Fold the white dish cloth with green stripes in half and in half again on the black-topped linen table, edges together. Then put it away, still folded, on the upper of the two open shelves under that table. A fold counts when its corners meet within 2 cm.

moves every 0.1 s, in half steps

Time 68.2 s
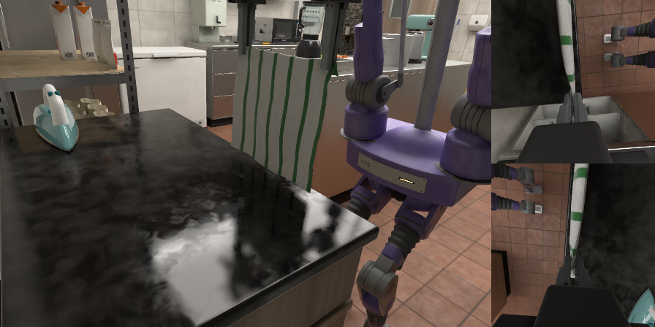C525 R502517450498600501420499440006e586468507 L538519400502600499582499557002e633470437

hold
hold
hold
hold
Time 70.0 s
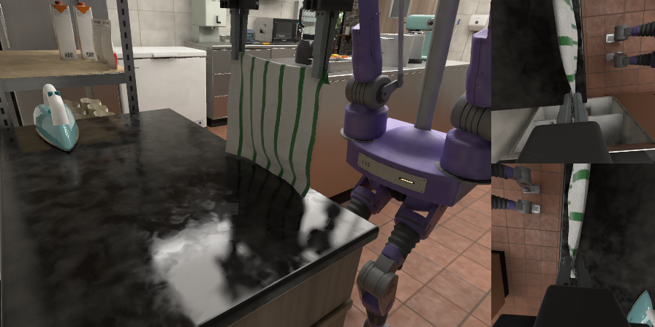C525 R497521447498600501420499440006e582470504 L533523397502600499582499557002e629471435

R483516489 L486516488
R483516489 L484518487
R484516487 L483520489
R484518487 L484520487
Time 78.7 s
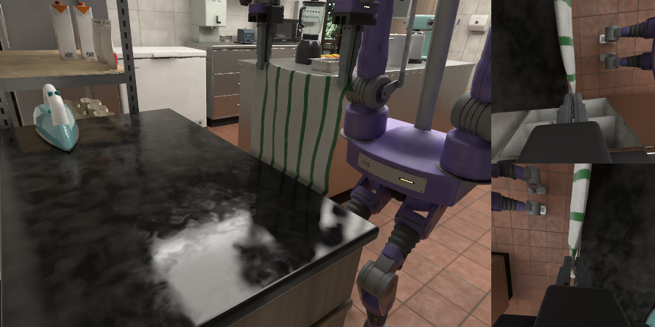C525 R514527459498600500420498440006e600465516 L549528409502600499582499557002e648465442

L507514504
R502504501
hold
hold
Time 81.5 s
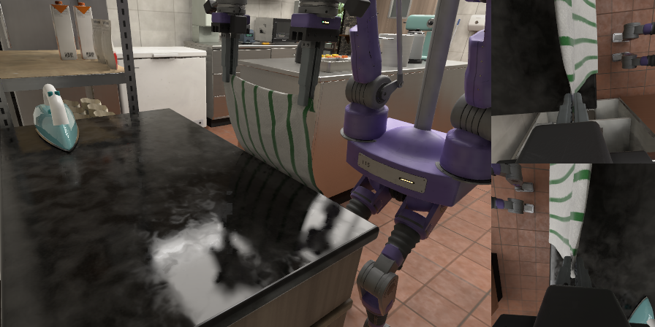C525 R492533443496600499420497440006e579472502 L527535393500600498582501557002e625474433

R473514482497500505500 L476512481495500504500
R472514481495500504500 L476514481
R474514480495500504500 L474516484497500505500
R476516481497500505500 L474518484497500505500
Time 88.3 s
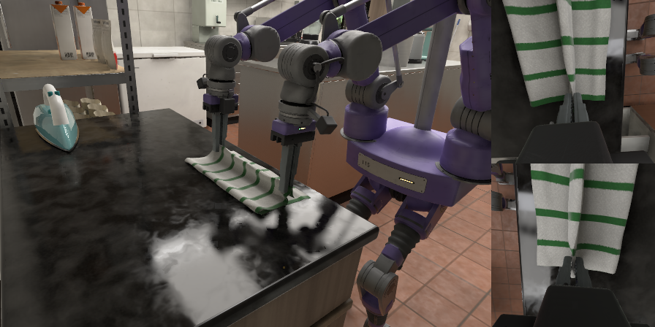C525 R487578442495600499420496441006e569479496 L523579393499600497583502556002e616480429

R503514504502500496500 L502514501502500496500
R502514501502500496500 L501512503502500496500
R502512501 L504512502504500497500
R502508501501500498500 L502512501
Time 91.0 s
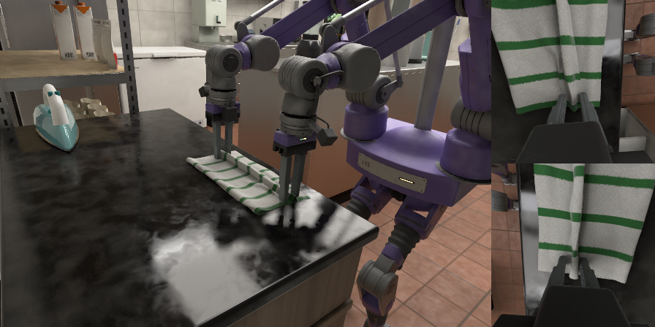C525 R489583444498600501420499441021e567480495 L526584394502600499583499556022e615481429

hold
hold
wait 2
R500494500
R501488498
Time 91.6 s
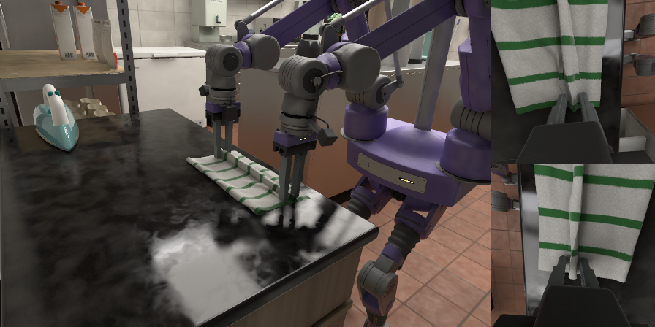C525 R489582444498600501420499441021e568480495 L526584394502600499583499556021e615481429

hold
hold
hold
R496498498500500500491
R494500499
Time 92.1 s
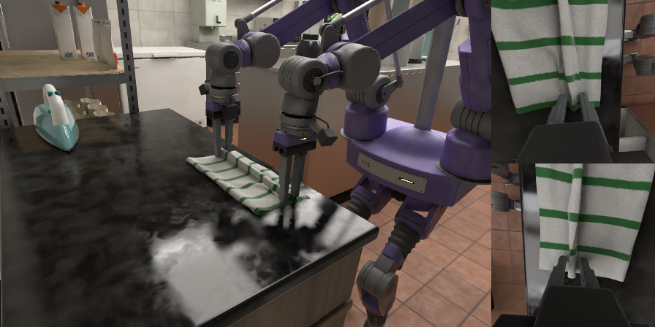C525 R489582443498600501420499441021e568479495 L526584394502600499583499556021e615481429

R496504498
R499508497
R500510500
R499512502
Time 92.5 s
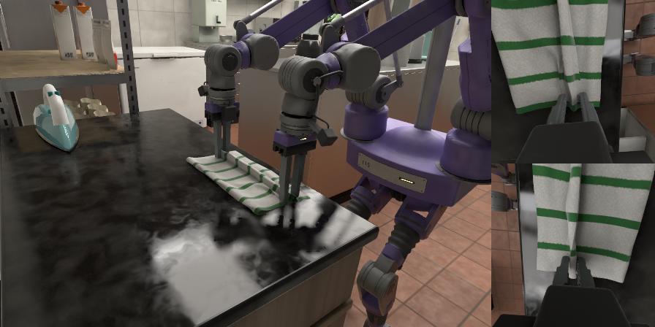C525 R489583443498600501420499441012e567480495 L526584394502600499583499556021e615481429

hold
hold
hold
R502504501500500500507 L502506501500500500504
R503504504 L504506502
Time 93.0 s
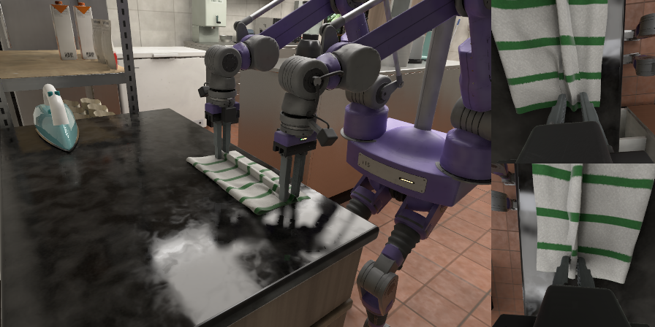C525 R489583443498600501420499441012e567480495 L526585394501600499583499556025e615481429

hold
hold
L500506500501500498497
L500506500501500498490
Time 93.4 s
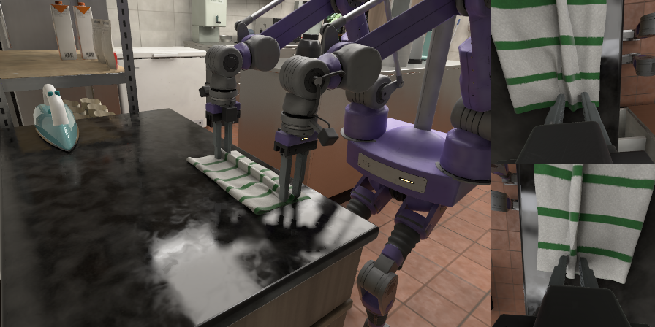C525 R489583444498600501420499440019e568480495 L526585395501600499583499556026e615480429

L500506500501500498497
hold
L500506500502500501509
hold
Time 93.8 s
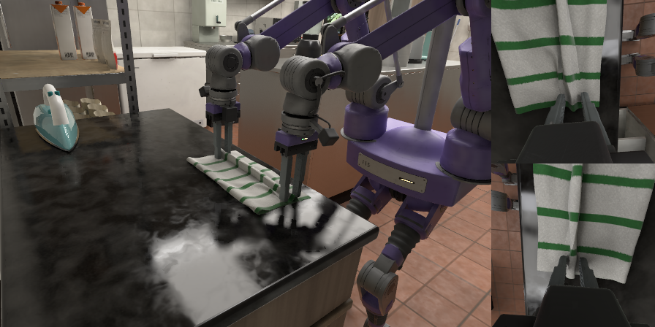C525 R489583444498600501420499440019e568480495 L526584395501600499582499557025e615480429

hold
R502504501500500500507 L500504500501500498504
R504506502 L502504501
hold
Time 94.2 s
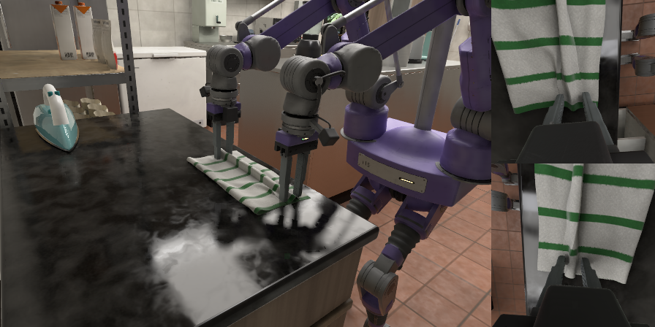C525 R490583444498600501420499441025e568479495 L526584395501600500582499557029e615480429

hold
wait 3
R504504502500500500509 L501504503500500500506
R506504505 L503504504
R506504505
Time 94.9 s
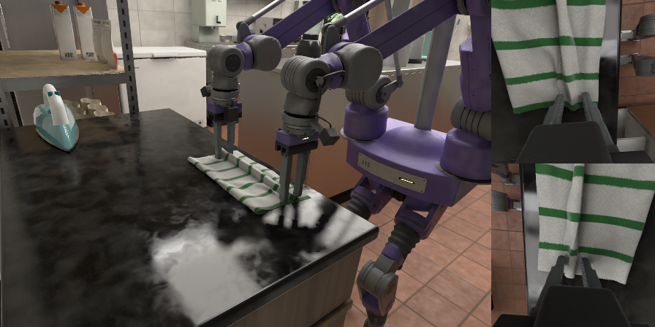C525 R491583445498600501420499440031e569479496 L527584395501600499582500557029e616480429

L502504501
hold
hold
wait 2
R504504502500500500509 L502506501501500498506
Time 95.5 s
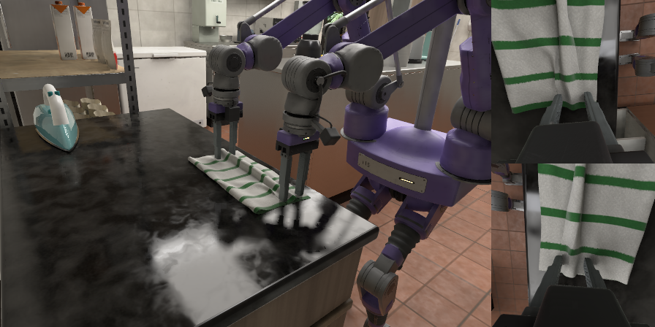C525 R491583445498600501420499441034e569479496 L527585395501600499582499557035e616480429

R506506505 L504506502
hold
hold
hold
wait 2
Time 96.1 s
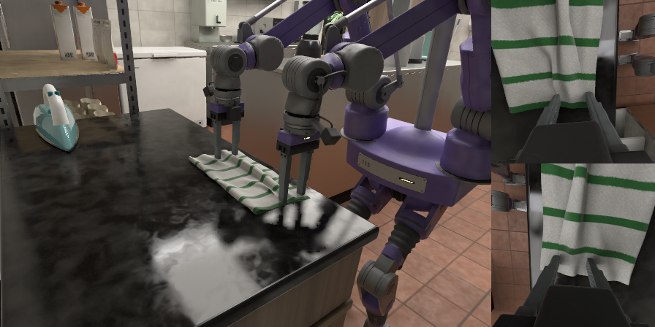C525 R492583446498600501420499441043e569478496 L527585396501600499582499557041e616480429

R503506504500500500509 L503506504500500500506
R504506505 L506506505
R504506505
hold
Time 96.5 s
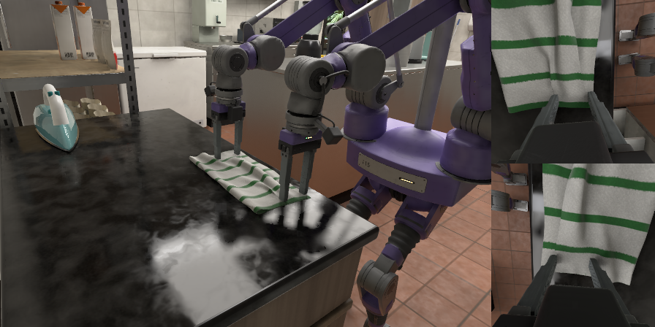C525 R493583446498600501420499441051e570478497 L528585396501600499582500557047e617479430

hold
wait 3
R498498499 L498500499
R498492499 L498492499
R498482499 L498482499
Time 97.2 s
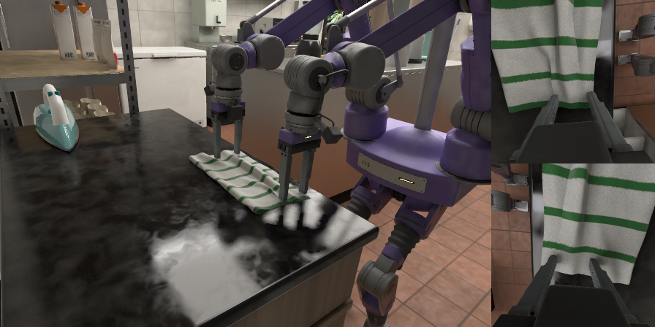C525 R492583446498600501420499441052e570478497 L528584396501600499582500557047e617479430

R497474501 L500476500
R499476502 L502478501
R500482500 L502484501
R500490500 L500492500
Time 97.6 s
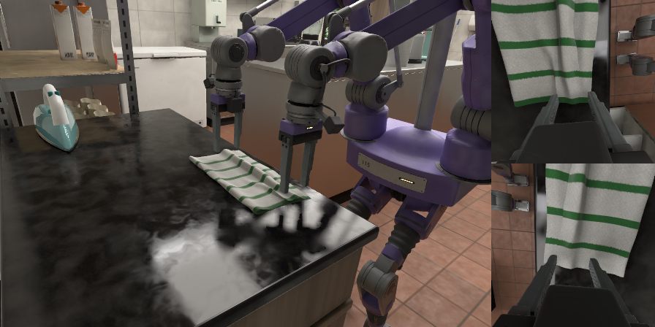C525 R492578446498600501420499441052e572476498 L528579396501600499582499557047e619478431

hold
R500500500
hold
L499500502500500500487
L495500504502500501500
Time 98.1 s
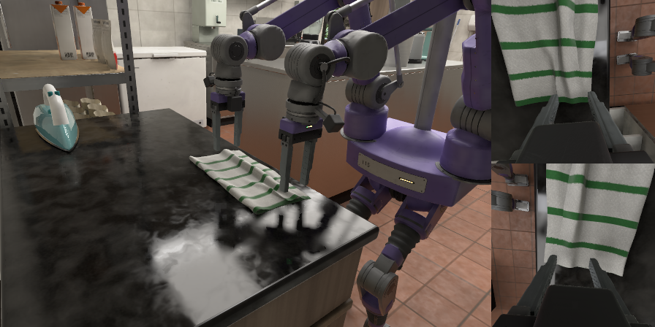C525 R492577446498600501420499441052e572476498 L528579397501600499582499557047e619478431

R499502497 L489500508504500502500
R499504497 L481500515505500503500
R496504498 L475500523509500505500
R496504498 L472500528510500507500
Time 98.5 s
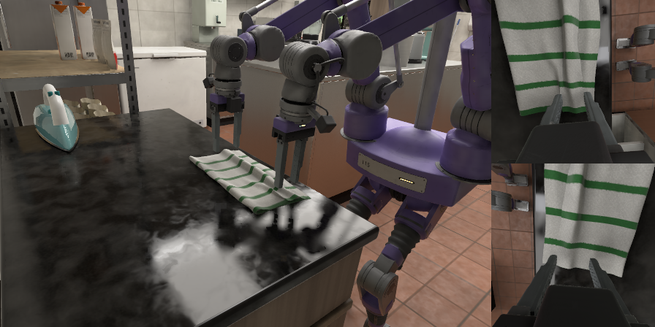C525 R492578446498600501420499441052e571477498 L523579400499600504582499557034e617479430

R497504496 L469500533510500507500
R497506496 L464502538511500508500
R495508497 L461502540511500508500
R495508497 L463502541511500508500
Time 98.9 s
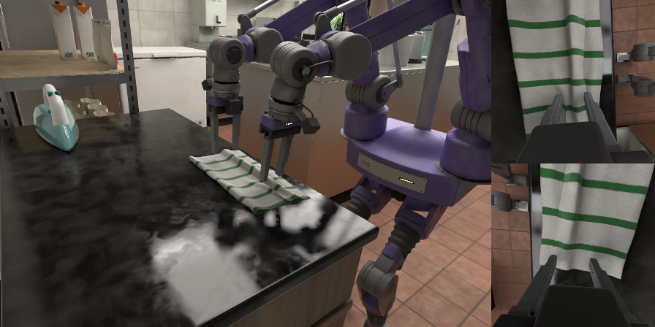C525 R491579445498600501420499441052e570477497 L517579408493599511583499556034e615480431

R496506498 L463502541511500508500
R496504498 L467506537
R497504496 L474510532
L481512524
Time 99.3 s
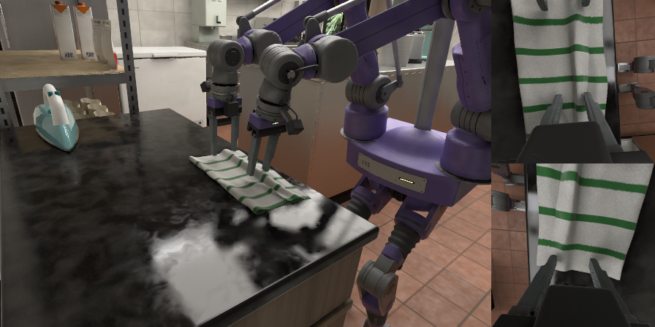C525 R490580444498600501420499441052e569478496 L509580417490598516583499556034e611482432

R500502500 L490510515
R500504500 L498508508
R500506500 L502506505
R500508500 L503506504
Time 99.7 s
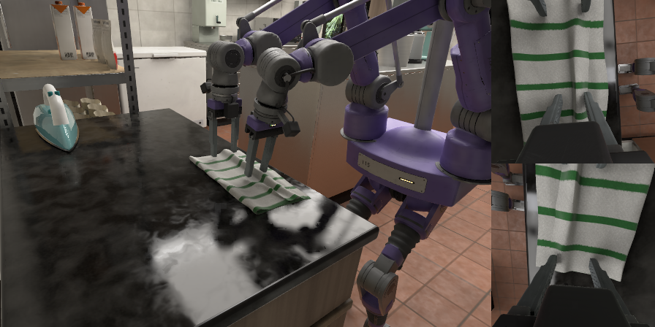C525 R490581444498600501420499441052e569478496 L509582418490598516583499556034e610483432

R502508501 L504506502
R504508502 L504504502
R504506502 L505504503
R503506504 L505504503
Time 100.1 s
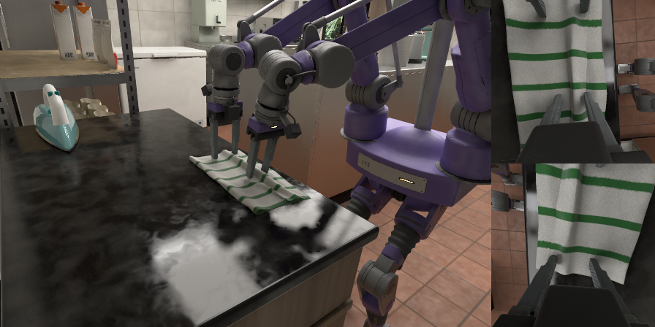C525 R491583445498600501420499441052e569479496 L509583419490598516583499556034e610483432

R503506504 L505506503
R504504502 L504506505
R504502502 L504504505
R505502503 L503502504
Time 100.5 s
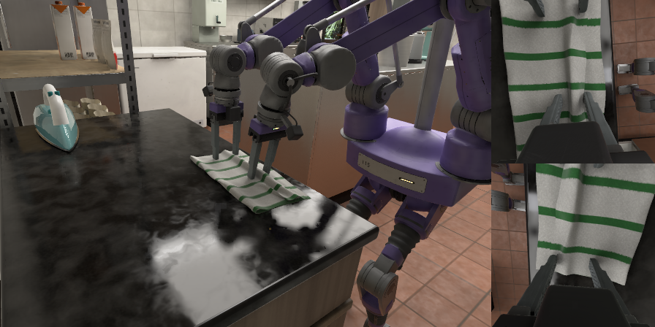C525 R492583445498600501420499441052e569478496 L510584420490598516583499556034e611482432

R505502503 L504502502
R507502504 L505502503
R509502505 L505502503
R509502505 L505502503
